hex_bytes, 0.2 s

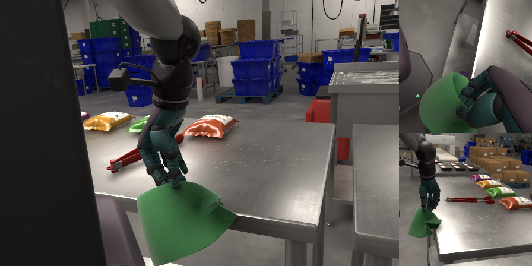R -66 235 526, 28 92 -26, -68 38 62, 4, tips 15 36 124, 21 56 126, 4 54 125, -13 49 122, -27 51 109. Camera 297, -2 27 96, 100 7 0

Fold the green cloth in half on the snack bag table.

7428FF7FC7EC80784DFC3800800800800800800800800800800800800800800800
